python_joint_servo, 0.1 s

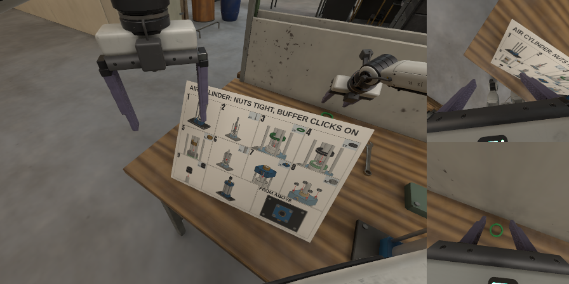R joints 97 61 -118 61 -104 42 46, 637 -624 77, 52 -34 -79, -55 -84 0, 68. L joints 105 13 -80 84 104 -104 75, 440 16 261, 0 0 -100, 0 -100 0, 128. Torso joints 371. Base. Camera 147 -16 498, 66 -14 -74, -20 -98 0
right.servo_j([1.686, 1.058, -2.054, 1.057, -1.807, 0.733, 0.802])
right.gripper.move(0.068)
left.servo_j([1.840, 0.220, -1.397, 1.469, 1.816, -1.822, 1.303])
left.gripper.move(0.128)
torso.move(0.371)
base.move(0.000, 0.000, 0.000)

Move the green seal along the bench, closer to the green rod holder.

right.servo_j([1.650, 1.044, -2.093, 1.042, -1.806, 0.671, 0.836])
left.servo_j([1.838, 0.221, -1.398, 1.471, 1.815, -1.820, 1.303])
torso.move(0.372)
